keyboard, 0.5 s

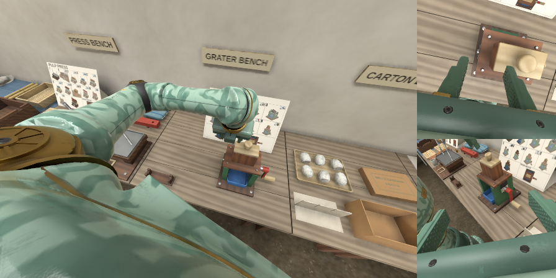R 426 306 6, -65 35 68, 73 5 68, 110. L 80 388 311, 10 94 33, 96 0 -27, 50. Base. Camera 1454, 0 79 62, 100 0 0

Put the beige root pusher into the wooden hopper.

L> a71 r12 s2
